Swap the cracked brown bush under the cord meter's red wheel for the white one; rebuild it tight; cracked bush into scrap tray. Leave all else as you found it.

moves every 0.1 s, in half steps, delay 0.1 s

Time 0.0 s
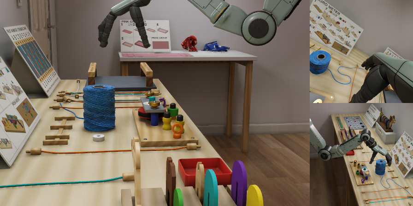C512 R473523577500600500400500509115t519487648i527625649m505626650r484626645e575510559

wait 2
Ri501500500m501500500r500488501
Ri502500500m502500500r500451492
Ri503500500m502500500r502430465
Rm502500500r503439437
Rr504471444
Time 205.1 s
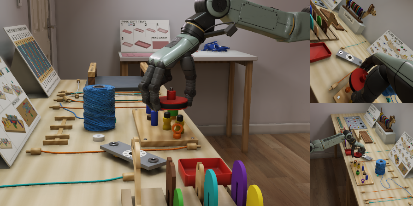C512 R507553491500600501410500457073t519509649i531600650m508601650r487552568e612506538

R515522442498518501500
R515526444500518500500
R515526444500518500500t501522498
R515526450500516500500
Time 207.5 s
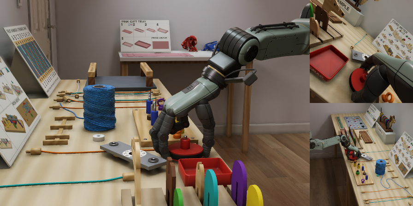C512 R514576467500600500402500483073t519509649i530601650m508602650r487552568e610505529

Rt500499500i500501500m500501500
hold
Rt500500499i500501500m500501500
Ri500501500m500501500
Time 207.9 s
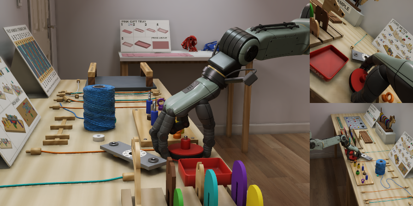C512 R514576467500600501402500483077t519507649i531602650m509603650r487552568e610505529

Rt500496500i500505500m500506500r500500501
Rt500492500i500509500m500510500r500498505
Ri500508500r500497508
Rt500497500i500505500r500497508
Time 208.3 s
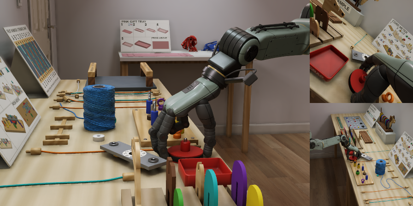C512 R514576467500600501402500483086t519503648i531607650m509608650r487551569e610505529

Rr500499506
Rm500499500r500499504
hold
hold
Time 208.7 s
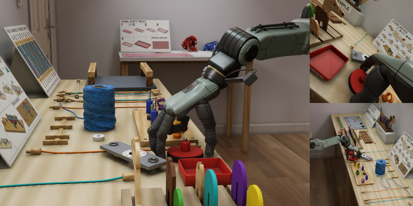C512 R514576467500600501402500483094t519500648i531612650m509613650r487549578e610505529

Rr500500501
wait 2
R500490500
R500480500
R500472500
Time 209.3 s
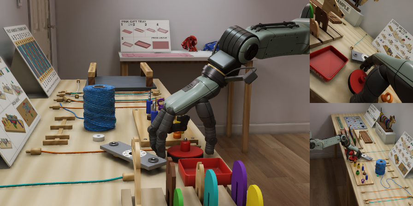C512 R514574467500600500402500483093t519500648i531612650m509612650r487548580e610505529

R502466499
R500458500
R499454502500498500500
R497454513500494500500
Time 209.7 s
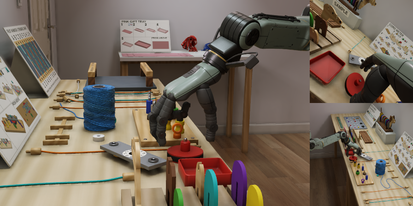C512 R514566467499600500402499482093t519500648i531612650m509612650r487548580e611505530

R495458526500492500500
R490464540500488500500
R486470547499484498500
R486476547499484498500
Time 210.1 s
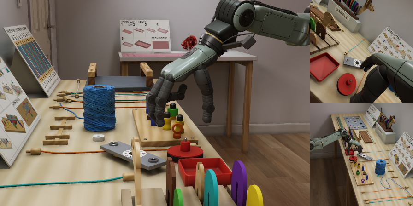C512 R512557474499600500403499475093t519500648i531612650m509612650r487548580e612505533

R487480543502486499500
R490484538502488499500
R490484532500490500500
R493486527500492500500
